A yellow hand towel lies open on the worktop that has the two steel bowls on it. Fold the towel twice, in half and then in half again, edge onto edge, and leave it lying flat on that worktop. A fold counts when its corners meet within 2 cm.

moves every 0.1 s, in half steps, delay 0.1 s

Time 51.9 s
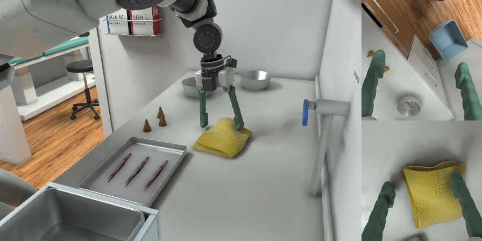C526 R528595443516599494583483447100e482493388 L421533487500600500460500592124e392455555

R503456507501500502500
R513458518503500512500
R524464528507500519500
R535478537507500521500e496500568
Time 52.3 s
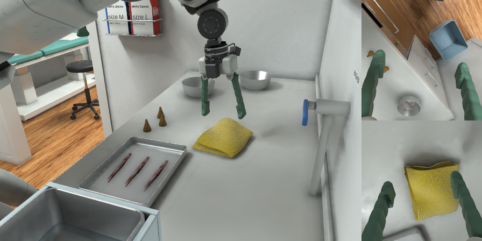C526 R529587445511599496584489447100e481489390 L420533487500600500460500592124e392455555

R538490540506500517500e496510586
R539496541505500511500e495520588
R536500540e493528585
R527498529
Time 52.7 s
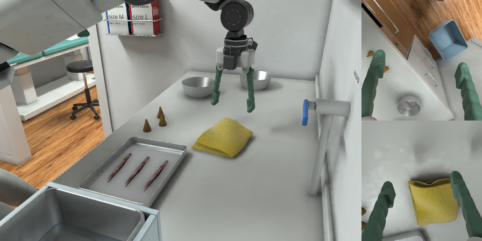C526 R537584454499600500585501447100e480492407 L421533487500600500460500592124e393455554

R513500514
hold
hold
R498500496500502500470
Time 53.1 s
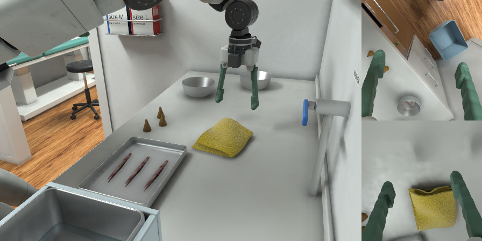C526 R540584456500600500585500447100e479495415 L421533487500600500460500592124e393455555

R494502487
R491502476500504500460
R487504468500506500460
R487504467500506500460
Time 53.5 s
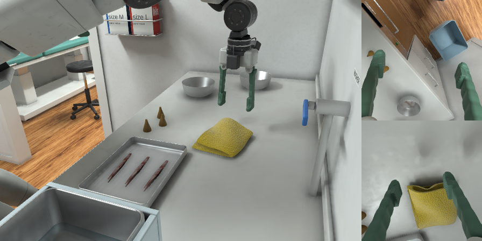C526 R539585453500600500584500445068e480494411 L421533487500600500460500592124e393455555

R487508468500506500460
R488512470500506500465
R486516469500506500500
R486518471
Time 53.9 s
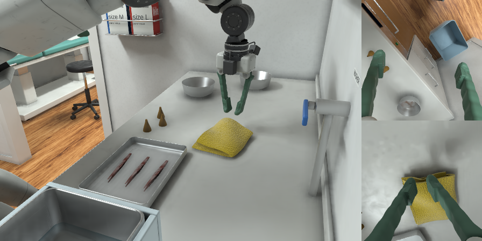C526 R536587446500600500581500441012e481492400 L421533487500600500460500592124e393455555

R493512479500502500500
hold
hold
R499500503
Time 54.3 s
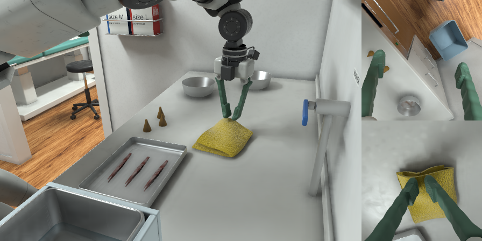C526 R534589443501600500580500440012e482493394 L421533487500600500460500592124e393455555

hold
R500508500499500503500
R501514502
R496516502
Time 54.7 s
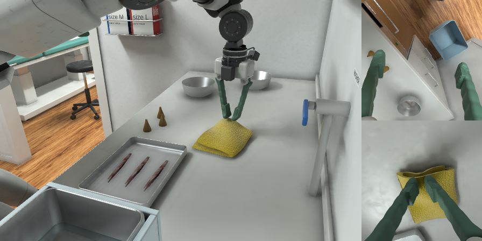C526 R534590443499600500580500440012e482493395 L421533487500600500460500592124e393455555

R494514501
R493512499
R493510499
R496506500
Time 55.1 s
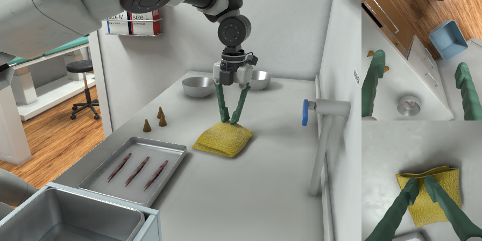C526 R533593443499600500580500440012e483495395 L421533487500600500460500592124e393455555

hold
hold
hold
R501494497
R501488497
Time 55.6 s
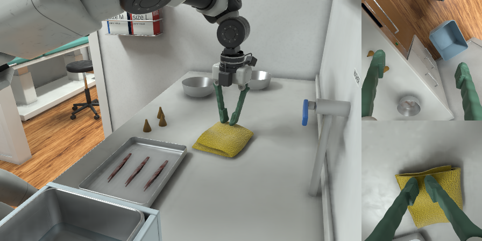C526 R533593443499600500580500440012e483495394 L421533487500600500460500592124e393455555

R496478497
R490474493
R474478481
R458488467
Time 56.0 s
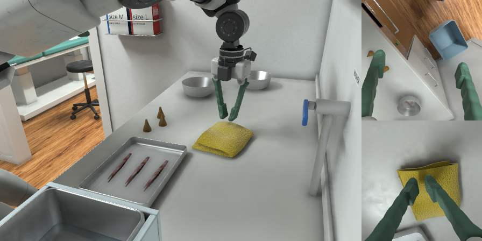C526 R531589442500600500580500440012e482493393 L421533487500600500460500592124e393455555

R448496460
R448504460
R458508467
R471510476
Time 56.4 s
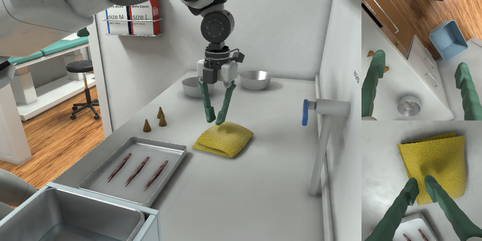C526 R521588434500600500580500440012e481490379 L421533487500600500460500592124e393455555

R485506487
R496502495500502500500
R498500501
hold
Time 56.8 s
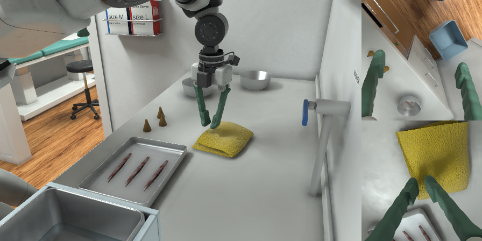C526 R518589431500600500580500440012e480491373 L421533487500600500460500592124e393455555

R500502500
R500510496500498500500
R501518493
R498518492501498502500
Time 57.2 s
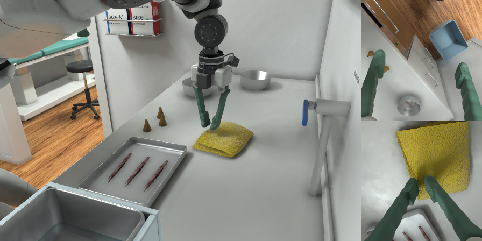C526 R518591431500600500580500440012e480491373 L421533487500600500460500592124e393455555

R497514493
R497510495500500500500e498498496
R497510495
hold
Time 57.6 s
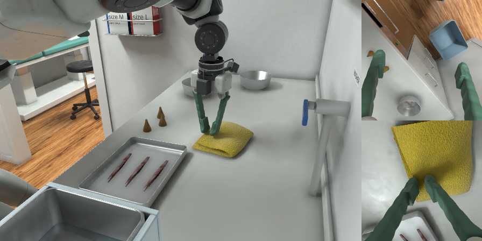C526 R517594430500600500580500441012e480493372 L421533487500600500460500592124e392455555

hold
hold
R499492498
R498480496499500498528
R500462500
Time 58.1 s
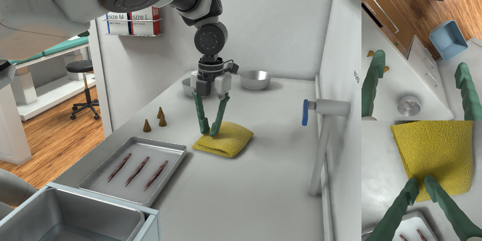C526 R517594429500600500580500440012e480492371 L421533487500600500460500592124e392455555

R501448506500500500540
R506438522500500500540
R509438538500500500540
R514440553498500501540
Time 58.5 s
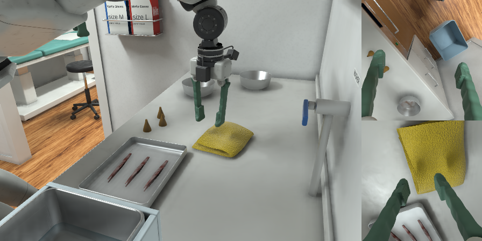C526 R518583431501600500580500441052e478487372 L421533487500600500460500592124e392455555

R516444563498500501540
R519454569500500500533e492470581
R517464565500500500529e485468582
R515474561e486478579
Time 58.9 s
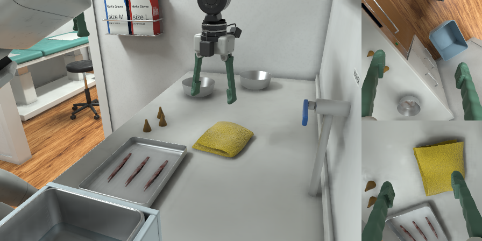C526 R521572443500600500580500440110e477481387 L421533487500600500460500592124e392455554

R513484556e492492568
R510492535
hold
hold
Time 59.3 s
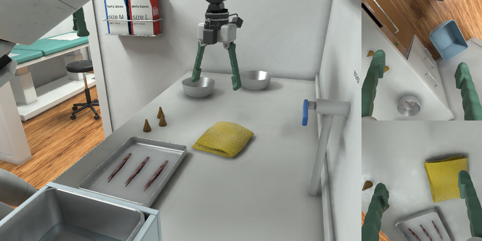C526 R524568454500600499580500441124e475478401 L421533487500600500460500592124e393455554

hold
hold
hold
hold
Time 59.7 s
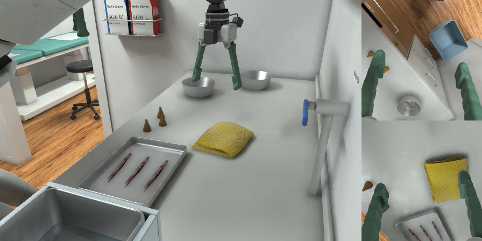C526 R524568454500600500580500441124e475478401 L421533487500600500460500592124e393455555

hold
hold
hold
hold
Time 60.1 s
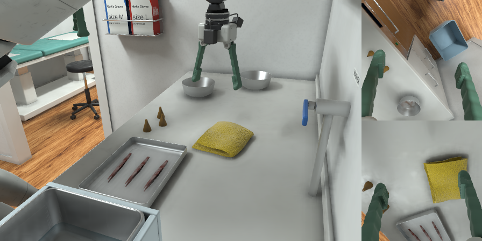C526 R524568454500600500580500441124e475478401 L421533487500600500460500592124e393455555

hold
hold
hold
hold
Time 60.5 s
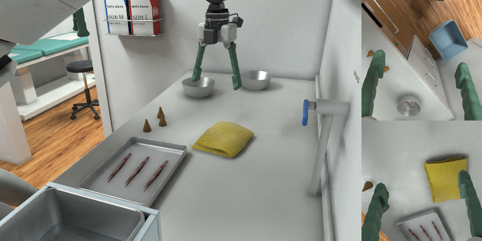C526 R524568454500600500580500441124e475478401 L421533487500600500460500592124e393455555

done
